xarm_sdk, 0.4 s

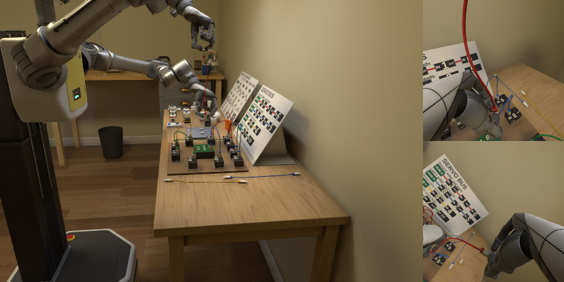R 597 -40 1219, 0 -35 -94, 100 1 0, 0, tips 18 40 122, 19 62 124, 7 49 68, -11 47 60. L 610 1 952, -10 -46 -88, -98 21 0, 0, tips 18 -38 122, 19 -62 123, 7 -47 69, -11 -46 61. Base. Camera 488 -1171 1285, 12 93 -35, 99 -12 1
right.set_servo_cartesian([596.7, -39.8, 1219.4, -179.8, 20.5, 90.4])
right.set_gripper_position(0)
right.move_thumb(18.0, 40.3, 122.5)
right.move_index(18.8, 62.5, 123.6)
right.move_middle(7.2, 48.6, 67.7)
right.move_ring(-11.0, 46.9, 60.4)
left.set_servo_cartesian([610.1, 1.3, 952.3, -179.8, -28.1, -102.1])
left.set_gripper_position(0)
left.move_thumb(17.7, -38.4, 121.9)
left.move_index(19.0, -61.7, 123.0)
left.move_middle(6.8, -47.3, 68.8)
left.move_ring(-11.2, -45.6, 61.1)
base.move(0.0, 0.0, 0.0)

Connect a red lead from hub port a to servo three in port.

right.set_servo_cartesian([597.4, -73.0, 1174.8, -179.9, 6.5, 90.3])
right.move_thumb(22.0, 50.4, 118.8)
right.move_index(21.0, 52.5, 118.5)
right.move_middle(7.2, 48.6, 67.8)
right.move_ring(-11.0, 46.4, 60.2)
left.set_servo_cartesian([601.5, 55.0, 1013.3, -179.9, -21.9, -93.8])
left.set_gripper_position(4)
left.move_thumb(19.7, -64.4, 108.9)
left.move_index(24.2, -38.1, 107.6)
left.move_middle(6.8, -48.3, 67.9)
left.move_ring(-11.1, -45.9, 60.4)
base.move(0.1, -0.1, 0.0)
